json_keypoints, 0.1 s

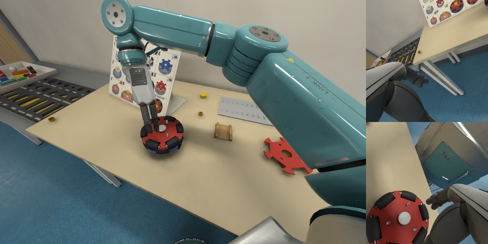R 505 -52 141, 21 -3 -98, -97 15 -21, 96, tips 15 -12 123, 24 106 124, 6 106 126. L 313 440 173, 0 0 -100, -99 17 0, 96, tips 15 13 123, 24 -101 126, 6 -106 125. Base. Head -23 44. Camera 202 -31 383, 66 -27 -70, -38 -92 0
{"right": {"points": [480.4, -48.2, 258.2, 561.3, -60.9, 153.1, 449.2, -43.7, 128.7], "thumb": [15.3, -12.4, 122.8], "index": [24.1, 105.9, 124.2], "middle": [6.0, 106.0, 125.6]}, "left": {"points": [313.8, 439.7, 293.1, 256.3, 449.7, 173.2, 370.6, 430.0, 173.0], "thumb": [15.3, 12.7, 122.8], "index": [23.5, -101.4, 125.7], "middle": [6.1, -106.3, 125.2]}, "base": [0.0, 0.0, 0.000], "head": [-0.394, 0.773]}

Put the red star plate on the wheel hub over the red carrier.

{"right": {"points": [471.3, -64.2, 255.4, 550.9, -79.4, 149.6, 439.3, -58.1, 126.2], "thumb": [15.2, -12.7, 123.4], "index": [23.3, 105.6, 124.1], "middle": [6.4, 105.4, 125.7]}, "left": {"thumb": [15.3, 12.8, 123.1], "index": [23.8, -105.5, 124.1], "middle": [6.0, -105.9, 125.1]}, "head": [-0.391, 0.773]}
